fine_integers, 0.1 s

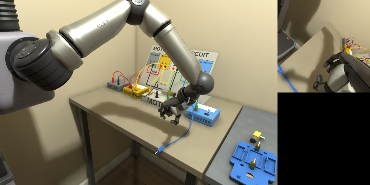R 392 -333 61, -2 0 -100, 15 99 0, 14, tips 14 21 91, 14 58 91, 6 37 62, -8 34 55. Base. Camera -87 -581 404, 71 58 -39, 64 -77 1
39199,-33314,6150,-2319,-31100,17,1410,1407,2095,9056,1410,5830,9130,568,3699,6243,-831,3354,5543,0,0,0

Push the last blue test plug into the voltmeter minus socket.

35878,-34730,5858,-2469,-28916,-279,1410,1357,2127,9030,1406,5833,9125,570,3702,6191,-834,3353,5553,0,11,1
